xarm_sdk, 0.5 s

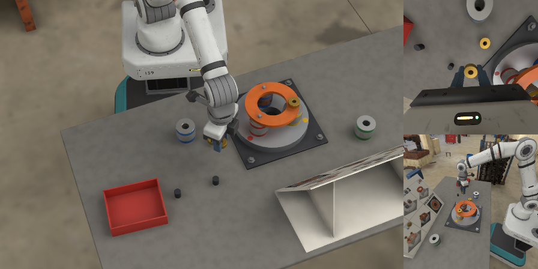R 591 158 85, 0 0 -100, -85 52 0, 30. Camera 1563 77 1559, -56 2 -83, 7 100 -2
arm.set_servo_cartesian([590.7, 158.1, 84.6, -180.0, -0.1, -121.5])
arm.set_gripper_position(228)

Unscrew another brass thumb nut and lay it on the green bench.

arm.set_servo_cartesian([591.4, 156.9, 9.3, -179.6, 0.2, -123.8])
arm.set_gripper_position(2)
